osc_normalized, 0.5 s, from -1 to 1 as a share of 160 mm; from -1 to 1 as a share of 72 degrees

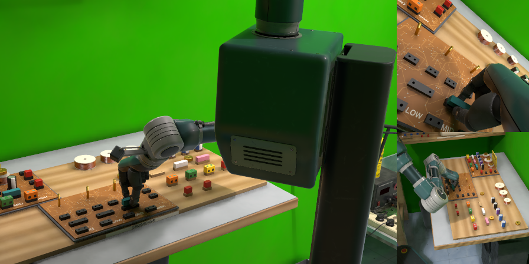R 406 -199 46, 3 -1 -100, 83 -56 3, 0, tips 16 37 124, 17 58 125, 7 45 62, -10 43 56, -22 42 51. Base. Camera -150 931 705, 31 -88 -36, -94 -35 4

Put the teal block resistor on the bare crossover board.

[-0.002, 0.002, -0.031, 0.000, 0.000, 0.000, 1.00, 0.000, 0.000, 0.000, 0.000, 0.000, 0.000, 0.000, 0.000, 0.000, 0.000, 0.000, 0.000, 0.000, 0.000, 0.000, 0.000, 0.000, 0.000]
